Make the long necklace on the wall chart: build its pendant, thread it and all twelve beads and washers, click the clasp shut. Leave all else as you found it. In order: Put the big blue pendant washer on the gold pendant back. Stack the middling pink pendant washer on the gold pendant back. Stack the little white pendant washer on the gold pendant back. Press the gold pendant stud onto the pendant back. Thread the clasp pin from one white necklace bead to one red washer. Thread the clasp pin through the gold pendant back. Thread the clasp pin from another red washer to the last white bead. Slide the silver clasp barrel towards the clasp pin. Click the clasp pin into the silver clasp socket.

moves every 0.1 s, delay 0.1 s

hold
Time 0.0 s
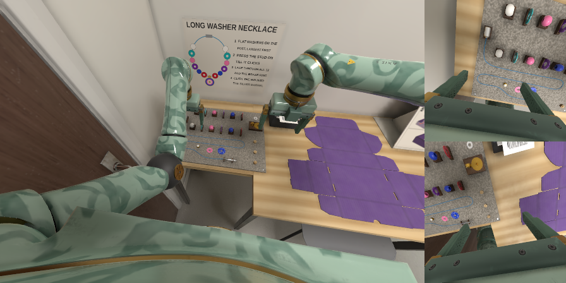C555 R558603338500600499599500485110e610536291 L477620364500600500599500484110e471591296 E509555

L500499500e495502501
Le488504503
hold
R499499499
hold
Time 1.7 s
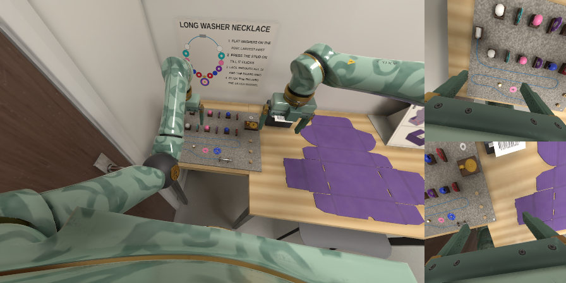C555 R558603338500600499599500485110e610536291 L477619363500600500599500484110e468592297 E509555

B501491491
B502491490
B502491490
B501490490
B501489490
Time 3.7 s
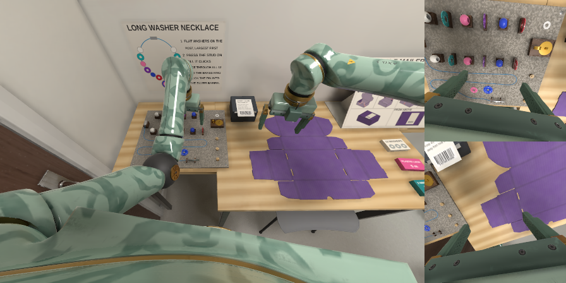C555 R557603338500600499599500485110e610536291 L477619363500600500599500484110e468592297 E509555

B501497497
hold
B500499499
hold
hold
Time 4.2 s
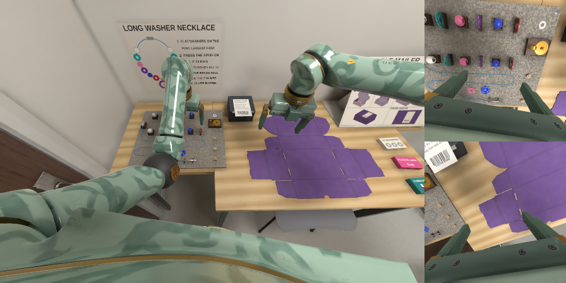C555 R558603338500600499599500485110e610536291 L477619363500600500599500484110e468592297 E509555

hold
hold
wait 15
B499496496
B496487487
B493477476
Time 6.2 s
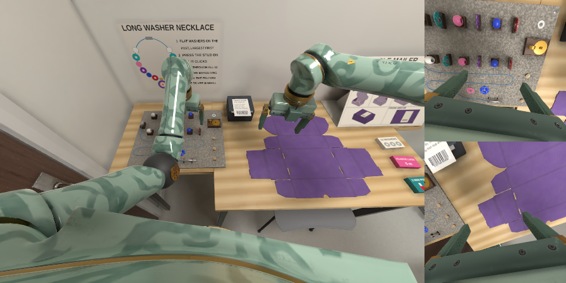C555 R558603338500600499599499485110e612535290 L477620363501600500599499484110e469592296 E509555

B490468468
B488464463
B489464463
B490468468
B493476477
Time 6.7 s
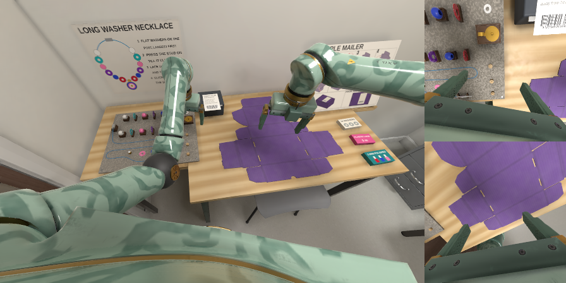C555 R557603338500600499599500485110e607536293 L477619364500600500599500484110e465592298 E509555

B496488487
B501494493
B507493492
B513487486
B518482480
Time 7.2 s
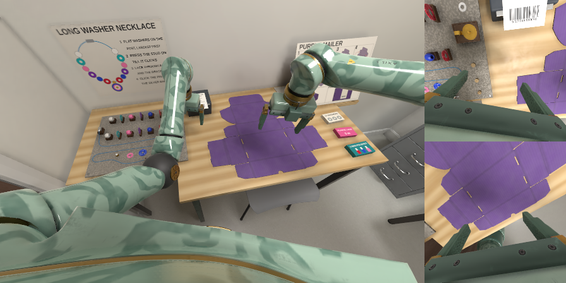C555 R558602338500600499599499485110e612536291 L477619364501600500599500484110e469592297 E509555

B520480477
B520480477
B518483480
B514487485
B508492491
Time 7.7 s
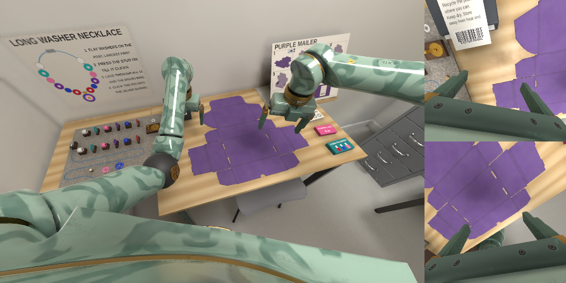C555 R557603338500600499599500485110e610536290 L477619363500600500599500484110e468592297 E509555

hold
hold
hold
hold
hold
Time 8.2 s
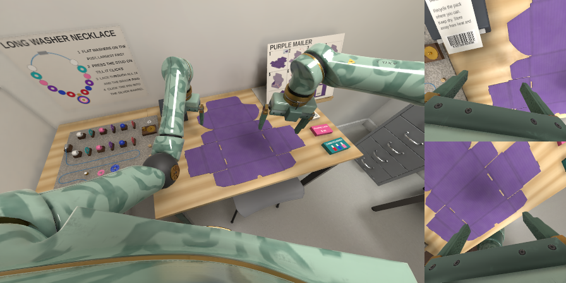C555 R558603338500600499599500485110e611536291 L477619364500600500599500484110e468592297 E509555

hold
hold
hold
L498499500500499501500
L495498501501498503500
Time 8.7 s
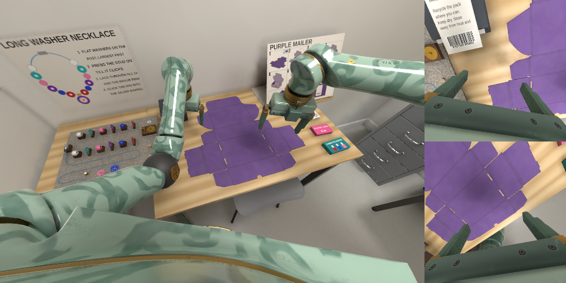C555 R558603338500600499599500485110e610536291 L476619364499600500599501485110e468592297 E509555

L491497502502496505500
L485496503503493508500
L480493504505490511500
L475490505506488513500
L471487506508486516500
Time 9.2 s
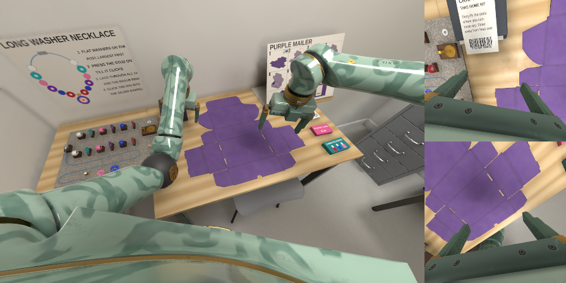C555 R558603338500600499599500485110e610536291 L469617365486599505599514497110e467592297 E509555

L467482506510484518500
L463477505512483521500
L459471504515481523500
L457464502518480526500
L456455499521481529500
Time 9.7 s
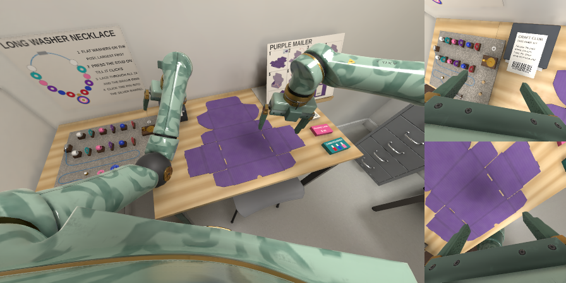C555 R558603338500600499599500485110e610536291 L447603369443580517579548539110e461594298 E509555

L456444495522483534500e486505499
L456430489522487542500e482507498
L463419482514493551500e474510496
L477418478499499557500e469511493
L494429481483501557500e467512489
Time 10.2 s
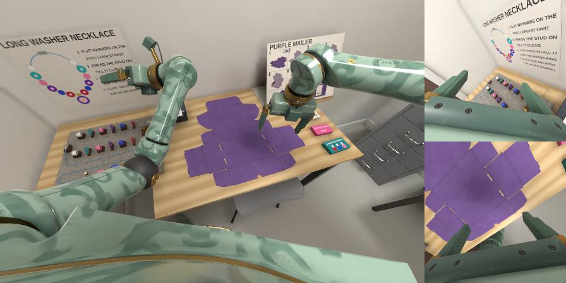C555 R558603338500600499599500485110e610535291 L428566362402508520520572566110e450598297 E509555

L510441486470499555500
L522453491462494554500
L531464497459489555500
L538475502460484556500
L541486506463481556500
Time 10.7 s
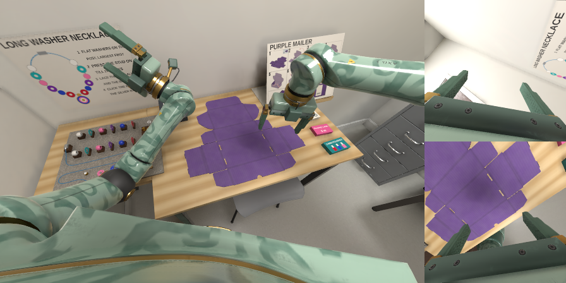C555 R558603338500600499599500485110e610536291 L440543358431435531433574508110e433603289 E509555

L542495510467481556500
L539503514472482554500e462499484
L533510519476484551500e464496485
L525516522479486549500e464493487
L516520524482490546500e463490489
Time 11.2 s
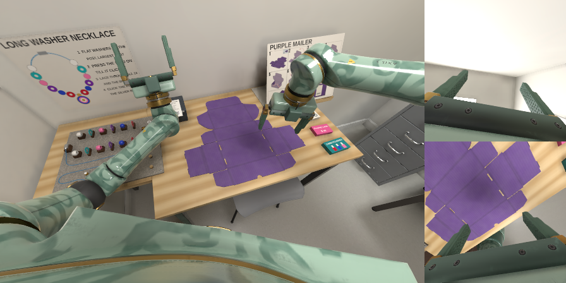C555 R558603338500600499599500485110e610536291 L459545366494418557409482464110e414602282 E509555

L508522526483493543500e464488490
L502523525484496540500e465485491
L498525521484498538500e466482491
L496527516485500537500e467481490
L494529510486503537500e469480491
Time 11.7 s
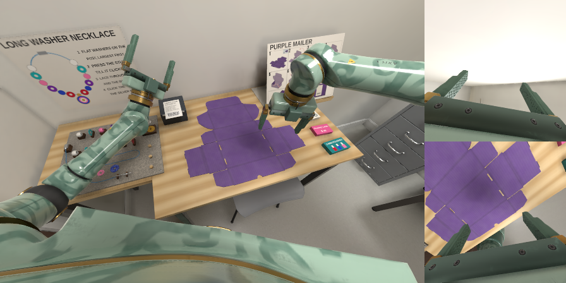C555 R558603338500600499599500485110e610536291 L461557377536446576444422471110e400596278 E509555

L493530504487505537500e470478491
L491530497488507536500e472477492
L490530491489508535500e474476492
L488529485489510534500e476475493
L486528480490512534500e478473494
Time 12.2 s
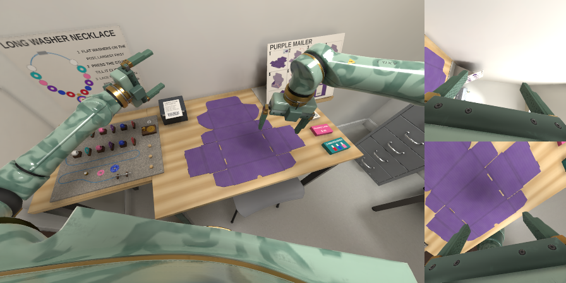C555 R558603338500600499599500485110e610536291 L456573376565497576504400493110e385585273 E509555

L485525475491514533500e480473495
L482522472491515532500e481473495
L480520470492515530500e483473496
L478517467492516529500e485473496
L476513466493518529500e487474497
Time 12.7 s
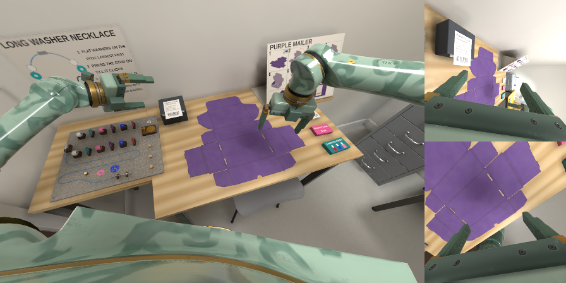C555 R558603338500600499599500485110e610536291 L445586360568552552562421498110e372568269 E509555

L474510466493518528500e489474498
L473507466493518526500e491474499
L473504467493518524500e492475499
L472501469494518523500e493477499
L472498472495518522500e494476500
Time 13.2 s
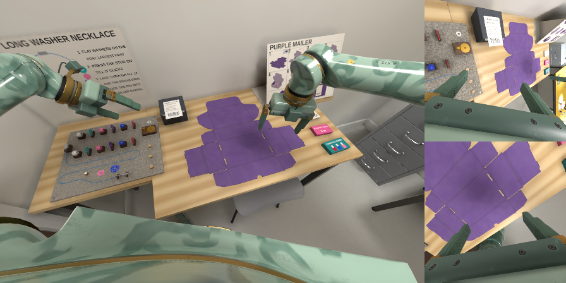C555 R558603338500600499599500485110e610536291 L431589343548584526588457479110e368555268 E509555

L473496474495517521500e495477500
L474494477495516519500e497478502
L475493479495515517500e497480500
L477492482495514515500e498482501
L479491484495513514500e498482501
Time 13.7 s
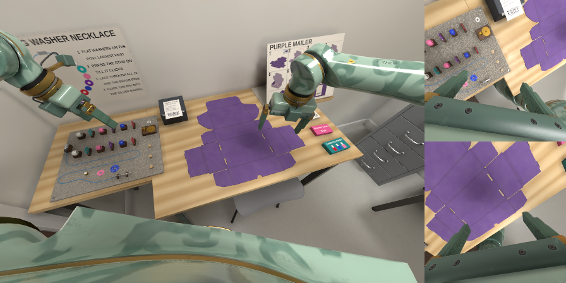C555 R558603338500600499599500485110e610536291 L418587332524597510589482457110e366547267 E509555

L482491487496512513500e499484502
L484492489497510511500e499487500
L486492491498508509500e499488499
L489494493498507507500e500490500
L492495495498506506500e501492501
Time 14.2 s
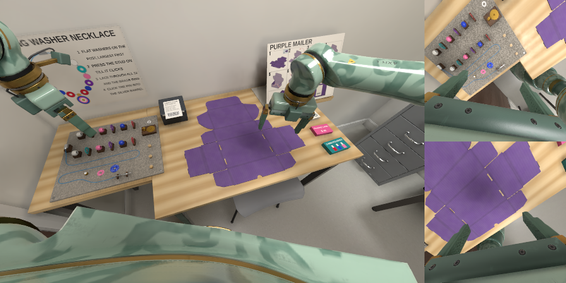C555 R558603338500600499599500485110e610535291 L409582327505600502581497441110e365540268 E509555

L494496497498504504500e500494501
L497497498499502502500e500496500
Le500498500
L499499499
hold
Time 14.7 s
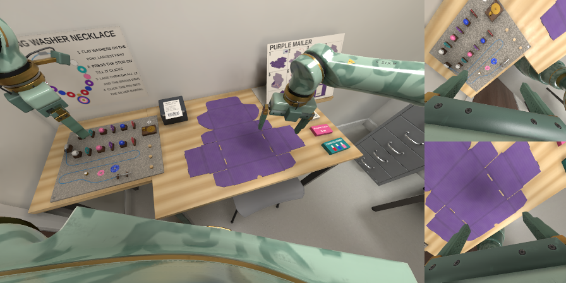C555 R558603338500600499599500485110e610536291 L407581326500600500578500437110e365538268 E509555

hold
hold
L501501499
R500499499e501502500 L501504500e500501500
Re502504500 L500508500e500507501
R500499500e502505501 L500510500e500514501
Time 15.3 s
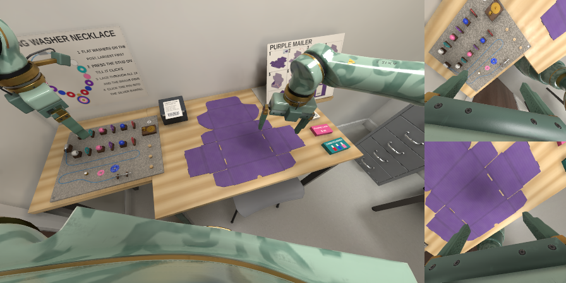C555 R557602338500600499599500485110e611536291 L407582326500600500578500437110e365539268 E509555

Re502505501 L500512500e500519502
Re502506501 L500514500e500521502
Re502508501 L500517499e501523502
Re502508501 L500519499e501524502
R500499499e502508501 L500519500e500524502
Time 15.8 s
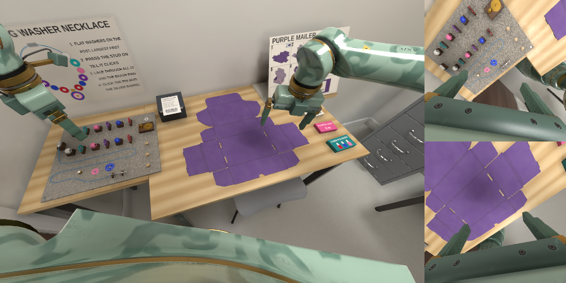C555 R557595336500600500599500485110e611531289 L407581324500600500578500437110e365541266 E509555

Re503510502 L500521500e501526503
Re503511502 L500521500e501528503
Re502511502 L500521500e501528503
Re502510502 L500521499e501525502
Re502510502 L500520499e500523502
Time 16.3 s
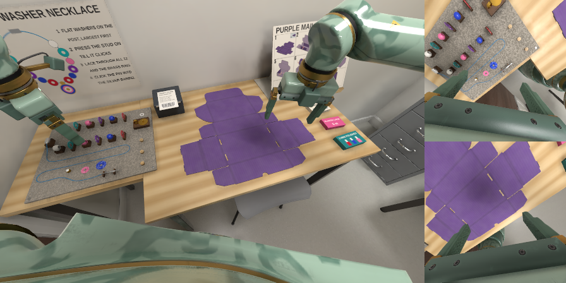C555 R557583333500600500599500485110e612525287 L406582320500600500578500437110e365544264 E509555

Re502511503 L500519499e500524503
Re501510503 L500517500e501523503
R500500500e501508502 L500516500e501519502
Re501507502 L500513499e500514500
Re501506502 L500511498e501512501
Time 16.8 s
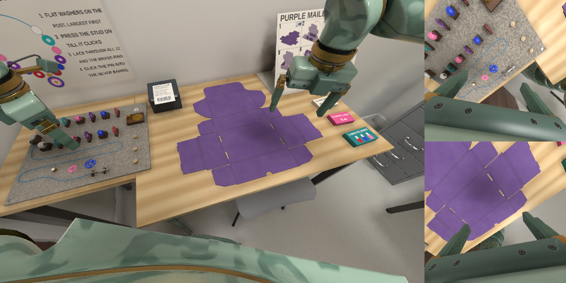C555 R556572329500600500599500485110e612520284 L406581316500600500578500437110e364547260 E509555

R501501499e501505501 L500508499e500508500
L500505500e501504502
Le500501501
hold
hold
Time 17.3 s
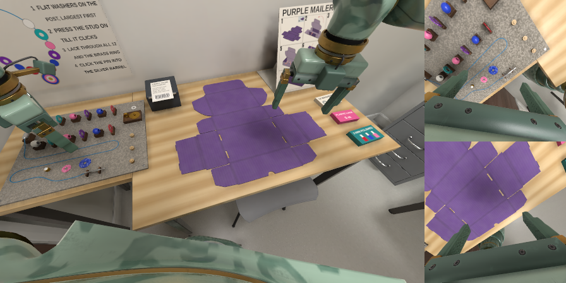C555 R556568327500600499599500485110e613518283 L405580315500600500578500437110e364546259 E509555

R500500500
hold
E501499
E517492
E545479
E577465
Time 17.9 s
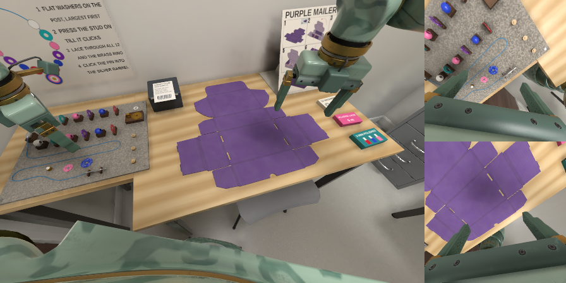C554 R561569323500600499598500479110e615518275 L410581320500600500574500433110e365546267 E512554

E597456
E596456
E574467
hold
hold
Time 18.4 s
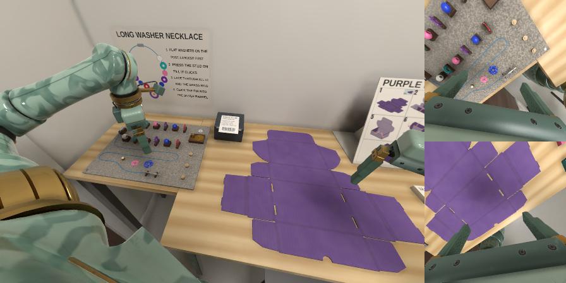C542 R591571288500600499580500440110e620521222 L453583348500600500539500408110e390548318 E537543

hold
hold
hold
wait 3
Le500494500
Le498490499
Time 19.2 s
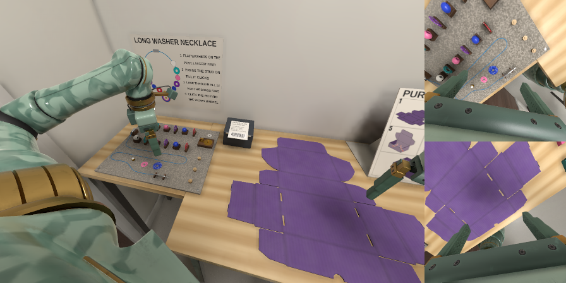C542 R592572285500600499579500438110e620521219 L455583349500600500537500407110e392548320 E538542

hold
Le497491499
hold
Le499493500
L501499499
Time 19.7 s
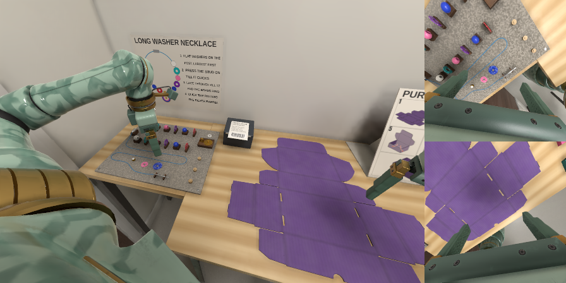C542 R592572286500600499579500438110e620521219 L455584349500600500537500407110e391544320 E538542

Le499494500
hold
hold
hold
hold
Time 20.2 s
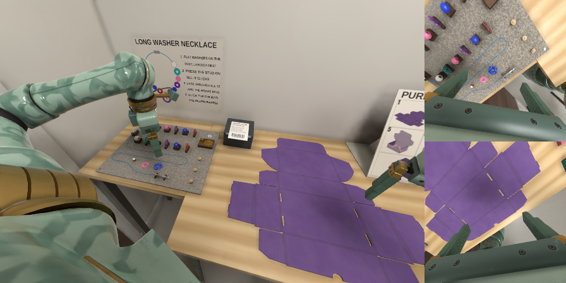C542 R593573286500600499579500438110e620522219 L456584349500600500537500407110e391543320 E538542

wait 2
L502501499
L504502499
L506502498
L507503498499500499500
L509504497e504501504
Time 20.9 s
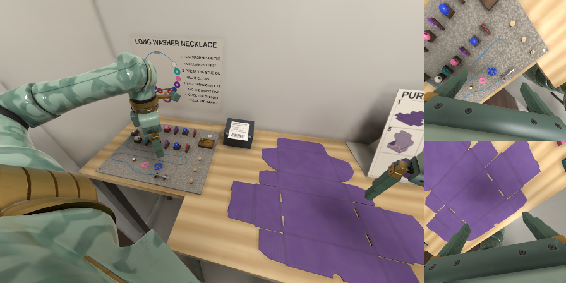C542 R593573286500600499579500438110e620522219 L458585348500600500537500407110e392542321 E538542

L510504497499499499500e505501505
L510504497e506498506
L510503498499499500500e506495506
L509504497499499500500e506495506
L508504498500498500500
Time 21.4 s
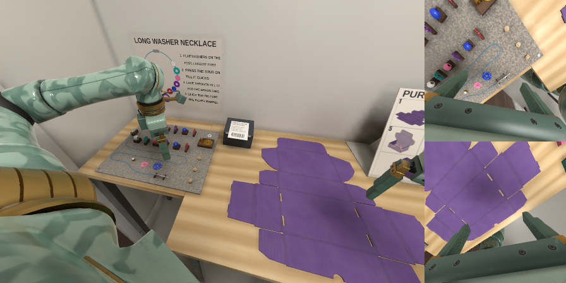C542 R592572286500600500579500438110e620521219 L463587347501600498538498408110e395540325 E538542

L506504498500497501500
L504503499500496501500e505494505
L501503499501496502500e503495503
L499503500501495502500e501498501
L496503501501493501500e500501500
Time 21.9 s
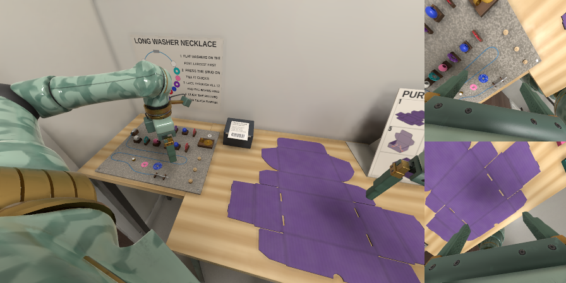C542 R593572286500600499579500438110e620521219 L465589347498600498544499410110e397538327 E538542

L493503502501492501500e497504497
L491502502502492501500e495507495
L489503502502492501500e494510494
L488503502501491501500
L487503502501490501500
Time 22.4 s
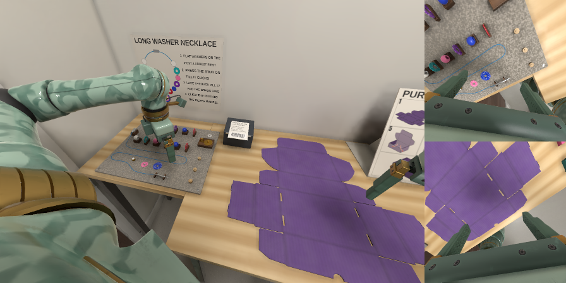C542 R592572285500600499579500438110e620521219 L460590348497600500557502418110e394541324 E538542

L486503502501490500500
L486504501501490499500
L488504500500491499500
L489504499500492499500
L490504499500492499500
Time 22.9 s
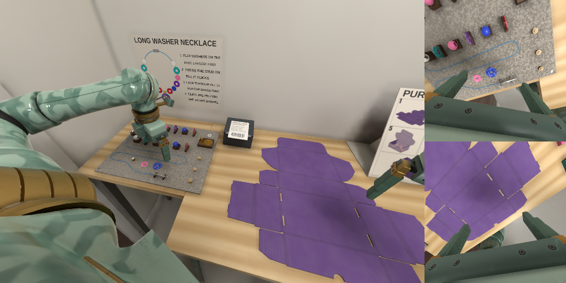C542 R592571285500600499579500438110e620521219 L454593348497600501571502429110e389547318 E538542

L491504498500493499500
L493504498500494499500
L495503499500496499500
L497502499500497499500
L498501500
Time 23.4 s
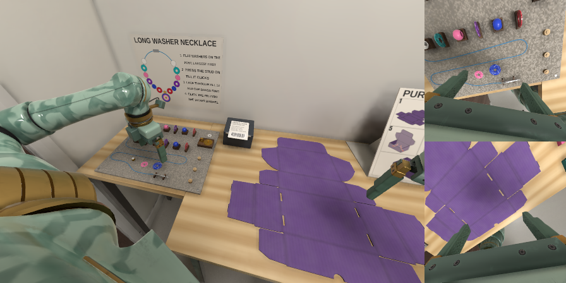C542 R592571285500600499579500438110e620521219 L450595348499600500578501437110e387550314 E538542

hold
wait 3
L500499499
L501499499
hold
hold
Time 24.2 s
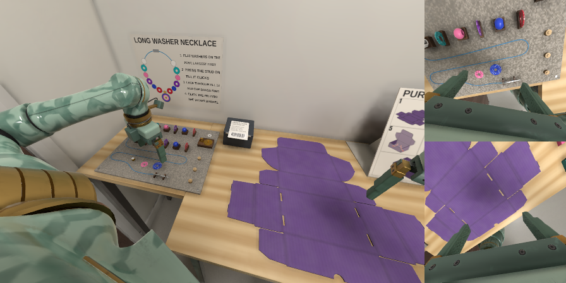C542 R592571285500600499579500438110e620521219 L450595348500600500579501438110e387550314 E538542

hold
L499507499499499499460
L499515498499499499460
L499517498499500500460
L500514499500500500471
